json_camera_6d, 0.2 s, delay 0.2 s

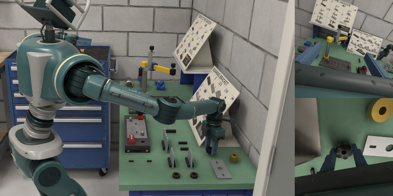R 273 224 1456, -4 93 36, 39 35 -85, 39. L -317 -306 1832, 98 11 16, 13 29 -95, 110. Base. Camera 750, 4 -93 -36
{"right": {"position": [0.273, 0.224, 1.456], "rotation": [0.920, -0.101, 0.379, 0.390, 0.346, -0.853], "gripper": 0.039}, "left": {"position": [-0.317, -0.306, 1.832], "rotation": [0.153, -0.951, -0.270, 0.125, 0.289, -0.949], "gripper": 0.110}, "base": [0.000, 0.000, 0.000]}

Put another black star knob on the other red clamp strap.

{"right": {"position": [0.247, 0.166, 1.423], "rotation": [0.716, -0.223, 0.662, 0.697, 0.282, -0.659], "gripper": 0.000}, "left": {"position": [-0.318, -0.306, 1.832], "rotation": [0.152, -0.951, -0.270, 0.125, 0.289, -0.949], "gripper": 0.110}, "base": [0.000, 0.000, 0.000]}
